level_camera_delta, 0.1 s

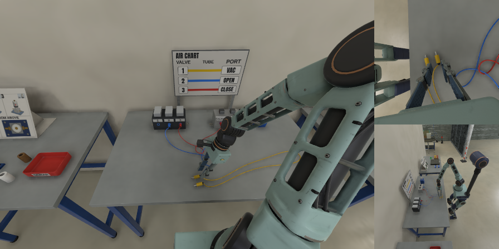R 73 626 352, -32 94 -9, -26 0 97, 28. Base. Head -2 43. Camera 686, 0 68 73, 100 0 0

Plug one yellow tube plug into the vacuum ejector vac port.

R495507501500499501500 B500500500 E500501
